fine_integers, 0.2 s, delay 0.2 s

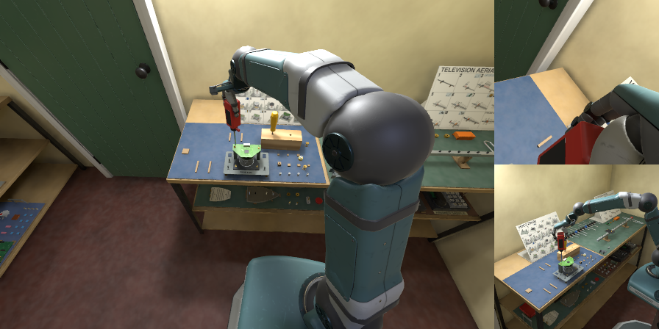R 563 347 294, -4 6 -100, 89 46 0, 34, tips -2 20 122, 22 65 125, 5 73 126. Base. Head 10 53. Camera 13 186 729, 59 11 -80, 18 -98 0
56342,34653,29449,-15974,-26334,-485,3432,-166,1961,12192,2173,6512,12484,541,7273,12593,0,0,0,1769,9230

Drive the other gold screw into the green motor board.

56240,34737,28785,-16087,-26272,-676,1947,576,4575,11585,2014,5112,12030,474,6032,12230,-1,0,3,1740,9226
